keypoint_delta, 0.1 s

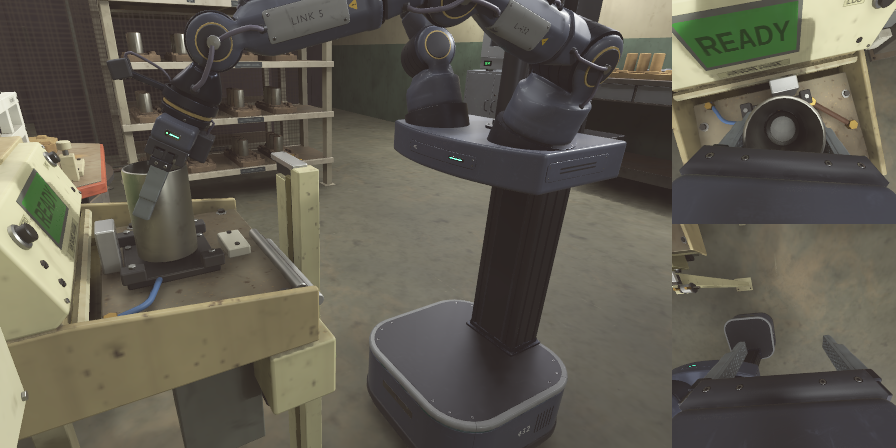R -149 -75 1149, 0 100 0, -47 0 88, 110. L -253 186 540, -46 88 -8, -18 0 98, 83. Camera 1074, 0 38 92, 100 -1 0

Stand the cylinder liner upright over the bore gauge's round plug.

R500500500500500500500500500 L500501500503500491499500510
